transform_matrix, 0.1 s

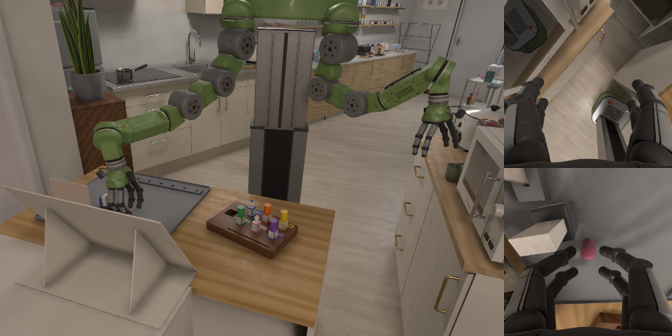R 538 -508 38, 4 16 -99, -96 28 0, 34, tips 19 -25 147, 18 25 147, -18 25 147, -18 -25 146. L 391 509 254, 15 15 -98, 46 -89 -6, 126, tips 18 74 147, 18 -74 147, -18 -74 147, -18 74 147. Base. Camera 1491 -75 672, -90 -3 -43, -5 100 4
right matrix: -0.276 -0.960 0.045 0.538 -0.946 0.280 0.165 -0.508 -0.171 0.003 -0.985 0.038; gripper: 0.034; thumb: 0.019 -0.025 0.147; index: 0.018 0.025 0.147; middle: -0.018 0.025 0.147; ring: -0.018 -0.025 0.146
left matrix: 0.877 0.458 0.148 0.391 0.439 -0.887 0.147 0.509 0.198 -0.064 -0.978 0.254; gripper: 0.126; thumb: 0.018 0.074 0.147; index: 0.018 -0.074 0.147; middle: -0.018 -0.074 0.147; ring: -0.018 0.074 0.147
base: 0.000 0.000 0.000

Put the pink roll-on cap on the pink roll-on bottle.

right matrix: -0.276 -0.960 0.045 0.538 -0.946 0.280 0.164 -0.508 -0.170 0.002 -0.985 0.038; gripper: 0.027; thumb: 0.019 -0.020 0.147; index: 0.018 0.021 0.147; middle: -0.018 0.021 0.147; ring: -0.018 -0.022 0.146
left matrix: 0.877 0.458 0.148 0.391 0.438 -0.887 0.147 0.509 0.198 -0.064 -0.978 0.254
